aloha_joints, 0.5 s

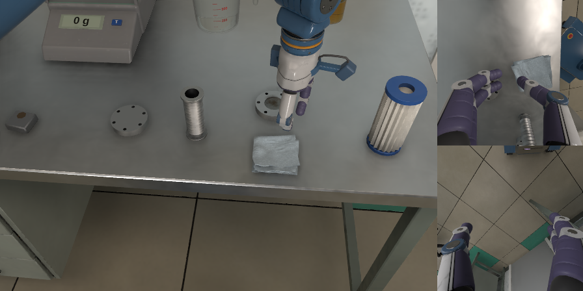R joints 117 0 66 0 -50 -90, 659 -225 92, 0 0 -100, 0 100 0, 126, tips 0 -75 146, 12 74 147, -12 74 147. L joints 114 7 68 -4 -45 24, 642 284 53, -1 0 -100, -88 -48 1, 24, tips 0 20 144, 12 -21 145, -12 -21 145. Torso joints 783. Camera 252 -32 565, 38 52 -77, 78 -63 -4
[1.995, 0.129, 1.195, -0.067, -0.786, 0.425, 0.19, 0.000, 0.020, 0.144, 0.012, -0.021, 0.145, -0.012, -0.021, 0.145, 2.042, 0.000, 1.149, 0.000, -0.878, -1.570, 1.00, 0.000, -0.075, 0.146, 0.012, 0.074, 0.147, -0.012, 0.074, 0.147, 0.783]

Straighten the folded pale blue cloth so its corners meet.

[2.034, 0.049, 1.306, -0.031, -0.715, 0.326, 0.21, 0.000, 0.022, 0.146, 0.012, -0.021, 0.146, -0.012, -0.020, 0.146, 2.041, -0.001, 1.147, 0.000, -0.879, -1.570, 1.00, 0.000, -0.075, 0.146, 0.012, 0.074, 0.147, -0.012, 0.074, 0.147, 0.783]
